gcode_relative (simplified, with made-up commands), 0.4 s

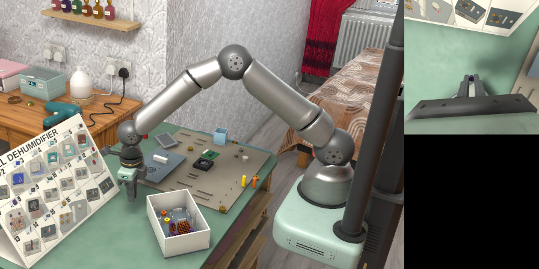R 572 264 77, 0 1 -100, 27 -96 0, 11. Base. Camera -121 1188 921, 39 -79 -47, -88 -47 5

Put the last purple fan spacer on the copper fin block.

G91 G1 X-3.5 Y0.6 Z7.1 A0.0 B0.0 C0.0 S0.0
